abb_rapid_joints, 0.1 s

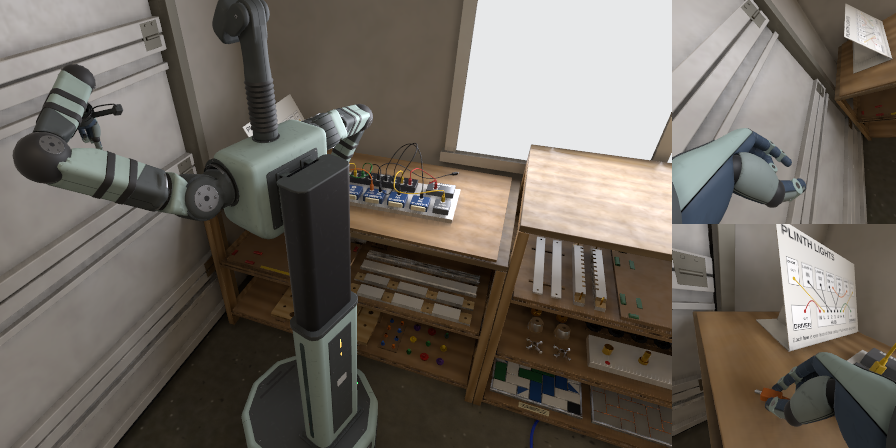R joints 60 77 51 105 -33 29 -45, 411 -376 41, 40 43 -81, 75 -66 2, 0, tips 13 29 104, 16 48 106, 6 37 53, -8 35 49. L joints 163 56 56 114 69 -25 -49, 436 244 502, 0 0 -100, -93 36 0, 11, tips 13 -23 105, 13 -56 105, 5 -36 62, -8 -34 55. Torso joints 842. Base. Camera -723 649 996, 53 -62 -58, -77 -64 -3
T_ROB_R: MoveAbsJ [60.0,76.9,50.6,105.5,-33.2,29.5,-45.0], vmax, fine, tool0;
T_ROB_R: g_MoveTo 0.5;
T_ROB_R: Set_thumb [13.1,29.5,104.5];
T_ROB_R: Set_index [15.7,48.2,106.3];
T_ROB_R: Set_middle [5.7,36.9,53.4];
T_ROB_R: Set_ring [-8.1,34.7,48.5];
T_ROB_L: MoveAbsJ [163.2,55.9,55.9,114.2,69.1,-25.0,-49.4], vmax, fine, tool0;
T_ROB_L: g_MoveTo 10.7;
T_ROB_L: Set_thumb [13.2,-23.0,104.8];
T_ROB_L: Set_index [12.8,-56.4,105.3];
T_ROB_L: Set_middle [5.2,-36.3,61.9];
T_ROB_L: Set_ring [-8.4,-33.6,55.3];
Set_torso [842.2];
Set_base [0.0,0.0,0.0];

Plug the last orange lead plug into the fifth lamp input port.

T_ROB_R: MoveAbsJ [65.1,81.5,51.4,112.0,-25.0,34.2,-51.4], vmax, fine, tool0;
T_ROB_R: g_MoveTo 0.0;
T_ROB_R: Set_thumb [14.2,40.5,101.4];
T_ROB_R: Set_index [15.3,36.6,102.0];
T_ROB_R: Set_middle [5.7,37.3,52.7];
T_ROB_R: Set_ring [-8.1,35.6,47.4];
T_ROB_L: Set_thumb [13.5,-22.5,104.2];
T_ROB_L: Set_index [12.7,-56.4,105.3];
T_ROB_L: Set_middle [5.1,-36.3,61.5];
T_ROB_L: Set_ring [-8.4,-34.0,54.7];
